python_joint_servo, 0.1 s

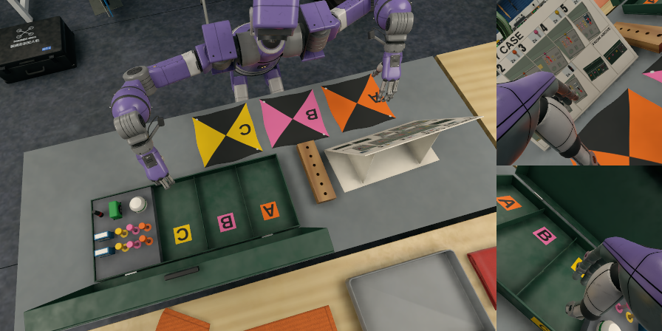R joints 100 84 -38 92 92 -79 -6, 511 -468 152, 0 0 -100, 98 21 0, 34, tips 15 23 125, 24 72 125, 6 71 125, -10 41 66. L joints 123 118 -59 134 105 -71 10, 339 378 151, 0 0 -100, -98 17 0, 96, tips 15 12 123, 21 -106 124, 4 -106 125, -13 -107 122. Torso joints 257. Base. Camera 888 -252 1022, -37 7 -93, 23 97 -2
right.servo_j([1.745, 1.469, -0.658, 1.600, 1.602, -1.377, -0.102])
right.gripper.move(0.034)
right.move_thumb(0.015, 0.023, 0.125)
right.move_index(0.024, 0.072, 0.125)
right.move_middle(0.006, 0.071, 0.125)
right.move_ring(-0.010, 0.041, 0.066)
left.servo_j([2.139, 2.054, -1.034, 2.343, 1.825, -1.241, 0.182])
left.gripper.move(0.096)
left.move_thumb(0.015, 0.012, 0.123)
left.move_index(0.021, -0.106, 0.124)
left.move_middle(0.004, -0.106, 0.125)
left.move_ring(-0.013, -0.107, 0.122)
torso.move(0.257)
base.move(0.000, 0.000, 0.000)

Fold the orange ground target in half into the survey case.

right.servo_j([1.745, 1.470, -0.658, 1.602, 1.602, -1.377, -0.101])
right.move_middle(0.006, 0.072, 0.125)
left.servo_j([2.140, 2.055, -1.035, 2.343, 1.826, -1.241, 0.181])
base.move(-0.012, 0.026, 0.001)
